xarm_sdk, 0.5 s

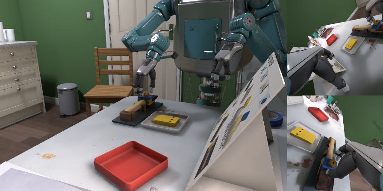R 492 -48 819, 0 1 -100, 100 -5 0, 45, tips 15 17 124, 21 77 125, 4 77 125. L 388 232 891, 0 0 -100, -100 0 0, 96, tips 15 12 123, 21 -106 124, 4 -106 125. Base. Camera 1188 586 1098, -70 -65 -30, -68 73 -2
right.set_servo_cartesian([492.2, -48.1, 819.4, -180.0, -0.6, 86.9])
right.set_gripper_position(399)
right.move_thumb(15.1, 16.7, 124.4)
right.move_index(20.8, 76.9, 125.5)
right.move_middle(3.7, 76.7, 125.3)
left.set_servo_cartesian([388.2, 232.1, 891.3, 180.0, 0.0, -90.0])
left.set_gripper_position(850)
left.move_thumb(15.1, 12.0, 123.1)
left.move_index(21.2, -105.7, 124.2)
left.move_middle(4.1, -106.2, 125.3)
base.move(0.0, 0.0, 0.0)

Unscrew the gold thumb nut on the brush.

right.set_servo_cartesian([493.8, -46.4, 818.8, -179.8, 0.0, 51.3])
right.move_thumb(14.9, 16.5, 124.4)
right.move_index(20.8, 76.7, 125.5)
right.move_middle(3.7, 76.1, 125.2)
left.set_servo_cartesian([388.3, 232.1, 891.4, 180.0, 0.0, -90.0])
